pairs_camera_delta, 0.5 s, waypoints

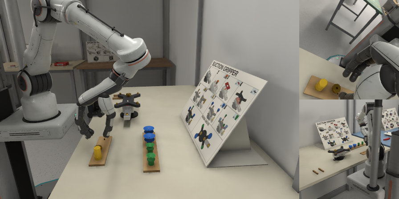R -177 111 718, 2 95 32, -99 -3 14, 37, tips 21 38 176, 34 96 178, 9 96 178, -14 57 93, -30 55 85. Base. Camera 1253, -2 -95 -31

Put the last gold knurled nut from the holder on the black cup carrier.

position x=+0 y=+47 z=+10 rotation rx=+0.0 ry=+0.0 rz=-0.1 grip=-1 thumb thumb_x=+0 thumb_y=+1 thumb_z=+0 index index_x=+0 index_y=+0 index_z=+0 middle middle_x=+0 middle_y=+0 middle_z=+0 ring ring_x=+0 ring_y=+0 ring_z=+0 little little_x=+0 little_y=+0 little_z=+0 | base forward=+0 left=+0 turn_left=+0.0
